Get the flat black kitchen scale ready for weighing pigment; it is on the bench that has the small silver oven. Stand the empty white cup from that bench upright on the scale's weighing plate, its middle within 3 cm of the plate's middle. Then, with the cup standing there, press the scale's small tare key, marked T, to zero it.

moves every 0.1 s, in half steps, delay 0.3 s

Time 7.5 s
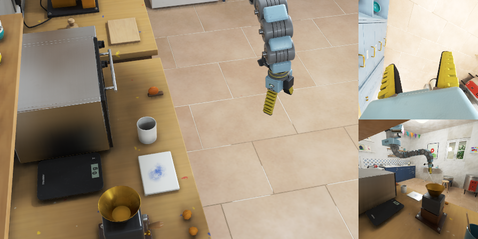C545 R585761529514599500567490574092e569686584

hold
R495500494497498503500e501514499
R487496482495492507500
R476492473492486512500
R467488463489482515500
R461492462488478519500
R455490459487476522500
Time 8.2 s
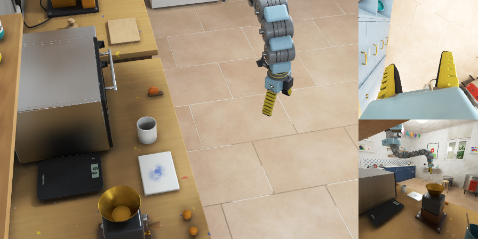C545 R583760526510599498564495577092e569688584

R457490461490474522500
R454494464492474521500e487542482
R452496468492474521500
R453500472493474522500
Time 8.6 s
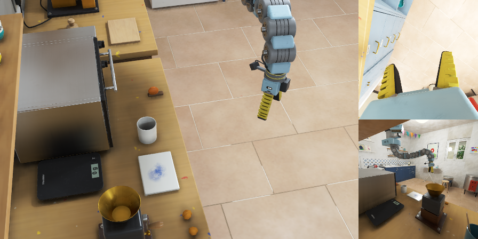C545 R574757517496599490549510586092e569692581

R455502473496472522500
R450506477497472521500
R449506482499470520500
R447508483499470520500
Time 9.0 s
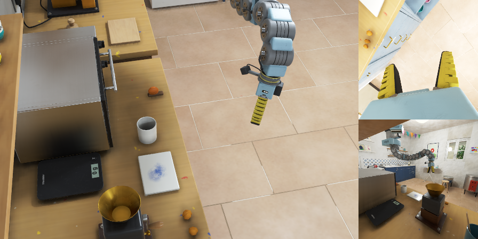C545 R564756510483597483528521594092e567698578

R448512484499470520500
R448518490502470517500
R444522494505470517500
R442522495505470517500
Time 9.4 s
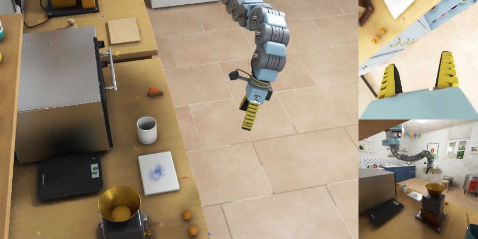C545 R552758506472594478502524597092e564704577

R441526500503468516500
R437530505505468514500
R433532509506468513500
R433534512507468510500
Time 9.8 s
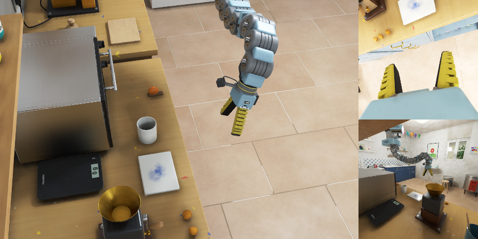C545 R540763505466590474476519595092e557714577

R425534519507468510500
R422536521508468509500
R418536525507468507500e395544533
R413532532504466504500e384540542
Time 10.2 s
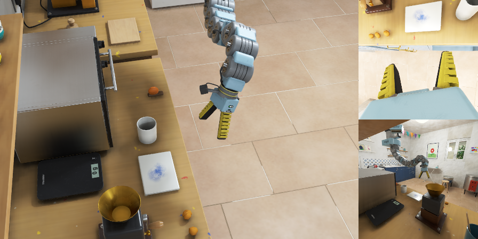C545 R525770507465589469452511587092e543727581

R409530539504468504500
R410526546503470503500
R413518546501474501500
R415518555499478501500
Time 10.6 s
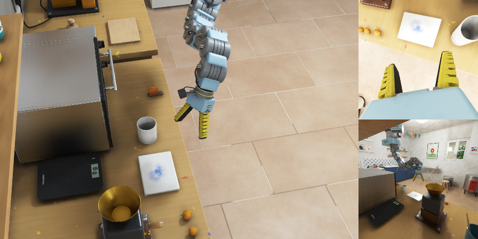C545 R507777514468588464431504572092e521737589

R419518559499480501500
R426512561497484503500e405510577
R442508558497488503500e418498573
R453508553499492501500e437500562
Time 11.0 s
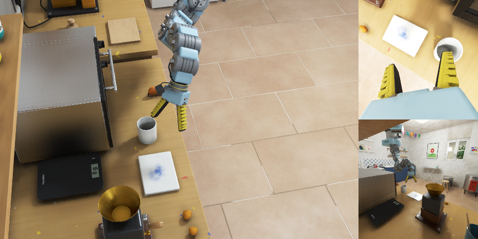C545 R490780524472587459419502559092e495745602

R467506541499496501500
R476502530499498501500
R488500516
R494500505
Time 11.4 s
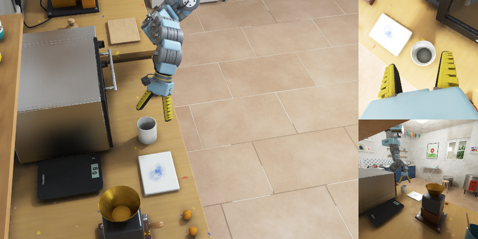C545 R477783537474585455413500550092e477746618

hold
hold
R501502499
R501512489
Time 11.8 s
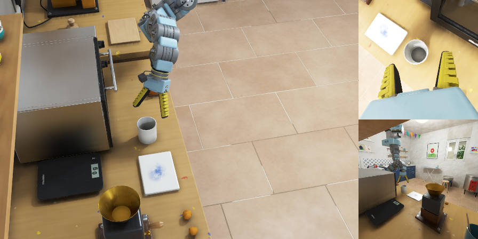C545 R473783542474585454413500549092e474747623

R497524479
R492536473
R484546474
R487544477
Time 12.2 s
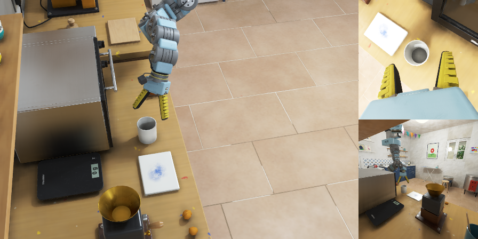C545 R473785540474585454413500549092e474748622

R488538481
R492528488
R493520493
R496510496
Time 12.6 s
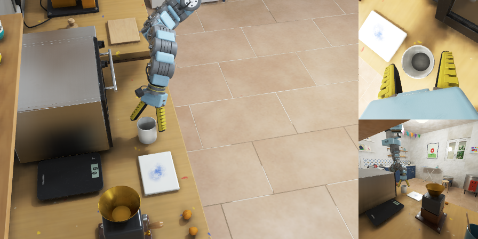C545 R471794534475585455413500549092e477751618

hold
R500500500
R500502503500500500460
R500500500500500500460
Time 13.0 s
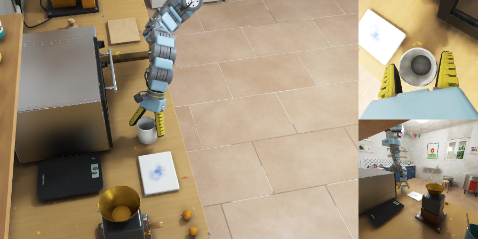C545 R469798532474585454413500549092e478754617

R500500500500500500460
R500500500500500500460
R500500500500500500490
R500500500500500500490
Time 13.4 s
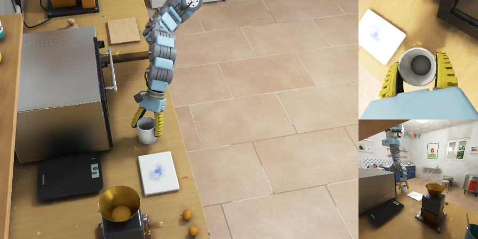C545 R469798532474585454413500549072e478754618

R500498500500500500490
R500484500
R501468501
R508450503
R515438505
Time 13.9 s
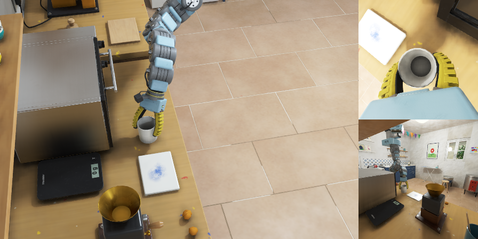C545 R470798532474585454413500549068e478754618

R524440508
R532450512
R532468512e504480499
R524480508
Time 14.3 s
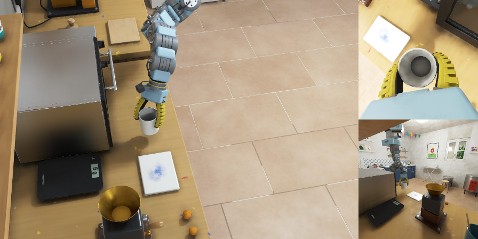C545 R472786534474585454413500549068e477749617

R511490503
hold
hold
hold
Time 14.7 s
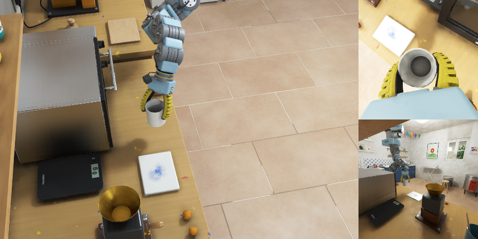C545 R478780536474585454413500549068e478745617

hold
B506500498
B517500494
B530500489
B541500486
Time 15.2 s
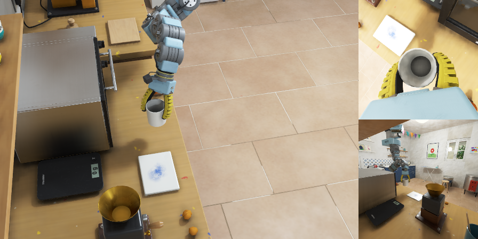C545 R478780536474585454413500549068e478745616

B550501483
B557502480
B561503479
B562504478
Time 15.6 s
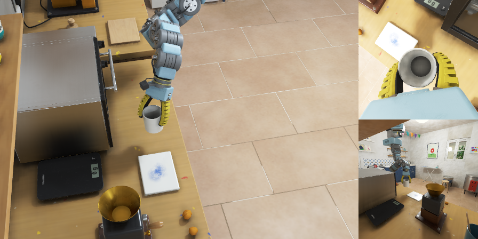C545 R475780526473585455414500551068e477745606

B561504478
B558505479
B553506482
B545506485
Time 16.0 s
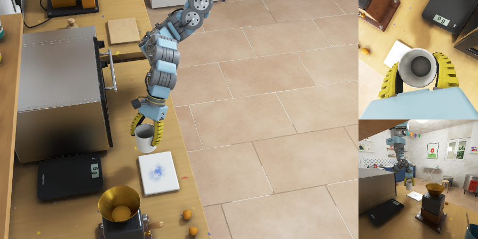C545 R470780502470585456418500557068e477745582

B535505487
B523504491
B511502496
hold
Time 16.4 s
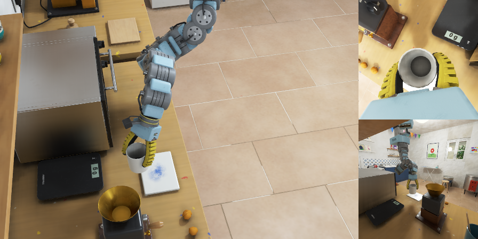C545 R465780484468585458421500561068e476745562

hold
hold
hold
hold
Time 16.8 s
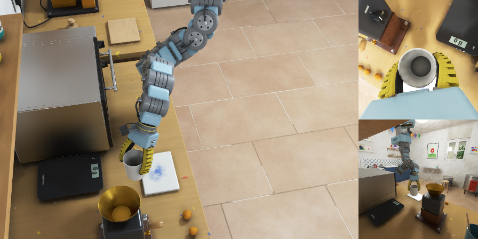C545 R463780477467585459422500563068e476745556

hold
R479496500
R453490502500504500500
R426488507500510500500
R410488514500516500500
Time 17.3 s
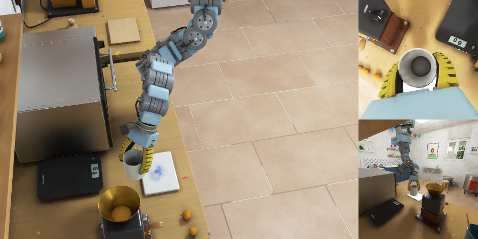C545 R463780477467585459422500563068e476745556

R401490519499526501500
R398494521499534501500
R407498519500536503500
R414500515500536503500
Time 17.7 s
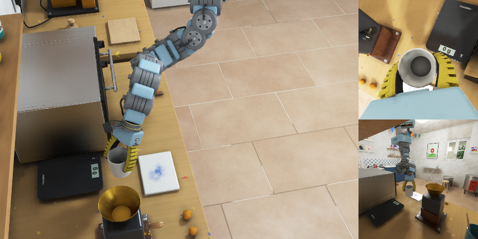C545 R448778479465586462427500568068e470742557

R423504513500536503500
R429510510500538503500
R437512505500536503500
R445510498498534504500
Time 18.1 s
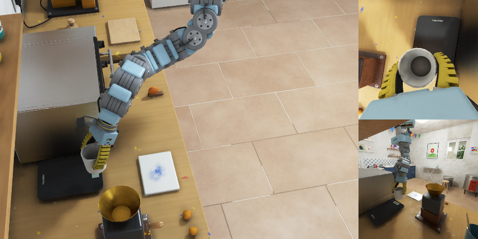C545 R426778483456586472447500585068e467740554

R450514499498530504500e520494444
R458520495500526503500e517496444
R461528492500518503500
R469534490500510503500
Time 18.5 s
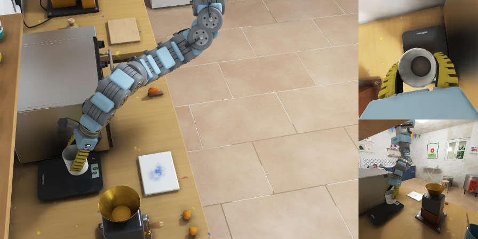C545 R413781484451586484469500595068e470738543

R482534495
R493530495
R497524497
R500516497
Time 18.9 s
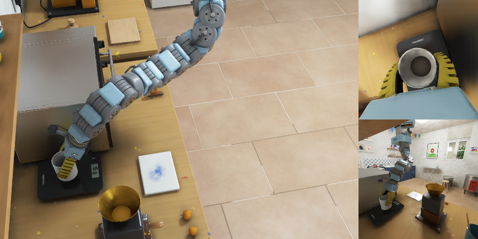C545 R402788483448585493486500599068e473735531

hold
R501504499
hold
hold
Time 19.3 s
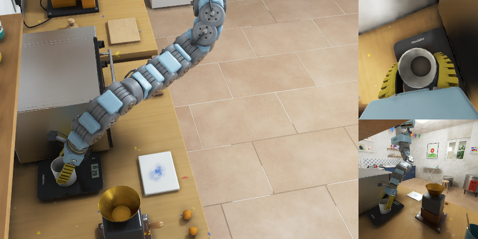C545 R401794483447585493487500599068e473737530

R500500500500500500500
hold
hold
hold
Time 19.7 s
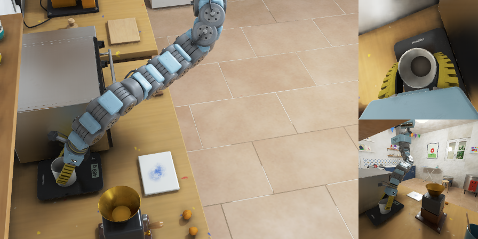C545 R401794483447585493486500599068e474737530

R500500500500500500519
hold
hold
hold
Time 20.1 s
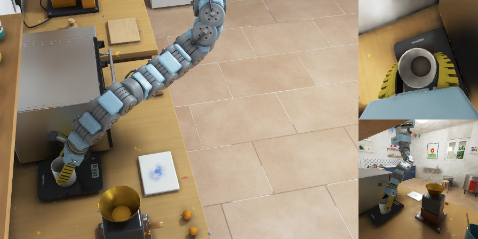C545 R401794483447584493487500599068e474737530

R506500500
R521498503499500499500
R538494506
R555486510
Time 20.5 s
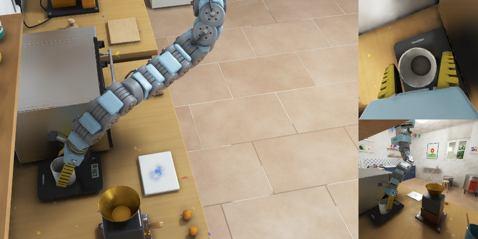C545 R401794483447584493487500599092e474737530

R566484516506500500463
R567494539515504502500
R554506557522506504460
R531516564527506503460
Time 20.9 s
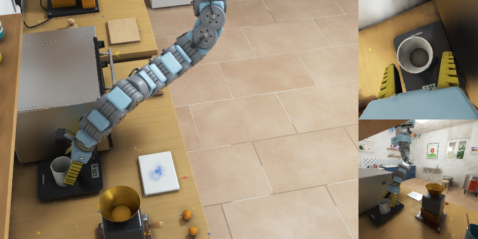C545 R407792484447585492487501599092e475741536

R509524564528508499460
R501526555526506499462
R500524545520506498500
R503522530511504498500
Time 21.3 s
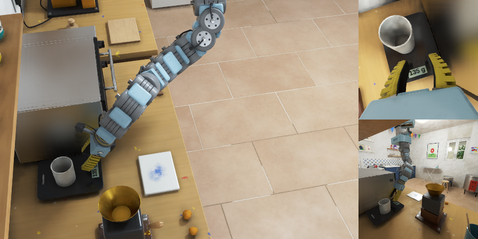C545 R421792495444583505489486598038e477746544

R504516513
R502508509
R500502503
hold
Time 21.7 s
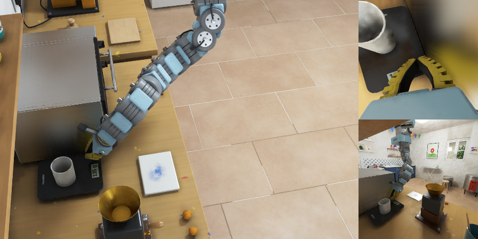C545 R421797504446582518492473596000e478749545

R501500499
hold
hold
R500504500
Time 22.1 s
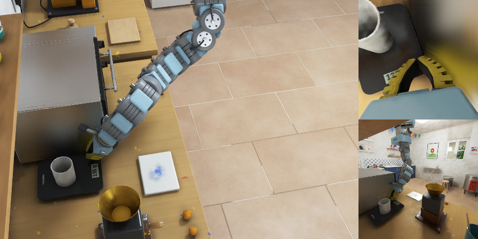C545 R421798505446582519492473596000e478749545

R499508499
R500512497
R500510497
R500510500
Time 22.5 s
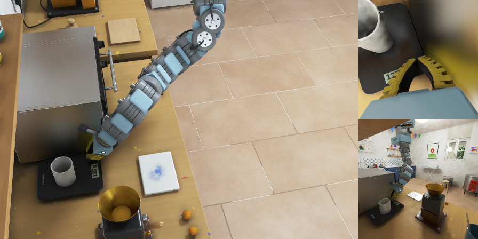C545 R421798505446582519492473596000e478749545

R500510500
R500500500
hold
hold
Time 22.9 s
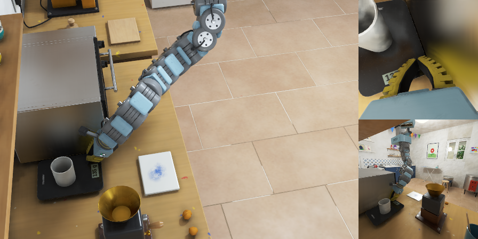C545 R421801505446582519492472596000e479751545

hold
hold
hold
R501498499
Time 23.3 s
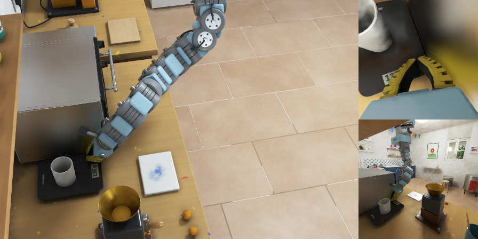C545 R421801505446582519492473596000e479751545

R503484497
R506466492500500500524
R513450475
R524444457500500497540
R534446442502500496540
R539452436500502497540
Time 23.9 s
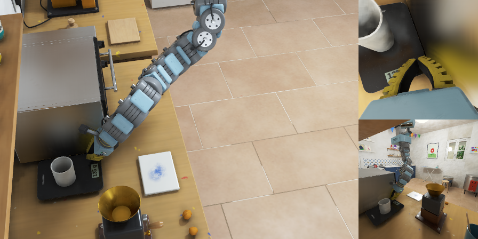C545 R422797504446582519492473596000e479749544

R539462438500502497540e563446427
R532472449501500499525e561450437
R525482462e548464457
R515488475e531476472
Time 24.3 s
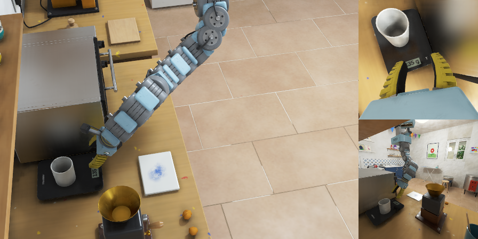C545 R429786492448583519492473596067e487739531

R508494488e516488485
Re504498499
hold
hold
